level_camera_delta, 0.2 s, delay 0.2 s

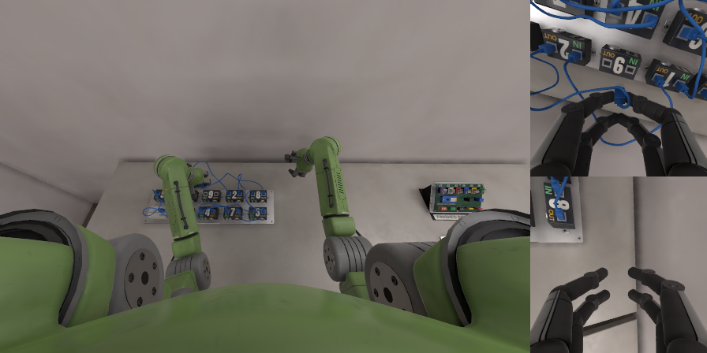R 132 667 434, -22 91 35, 3 -36 93, 27, tips 19 -22 146, 18 21 147, -18 22 147, -18 -21 147. L -281 694 372, 2 94 34, -97 10 -22, 8, tips 18 13 144, 18 -11 146, -18 -5 146, -18 4 147. Base. Head 0 60. Camera 839, 0 87 49, 100 0 0

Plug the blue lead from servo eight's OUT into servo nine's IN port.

R500500500t500500500i500500500m500500500r500500500 L492542496505526516492t500474486i500541471m500543466r500457465 B500500500 E499500
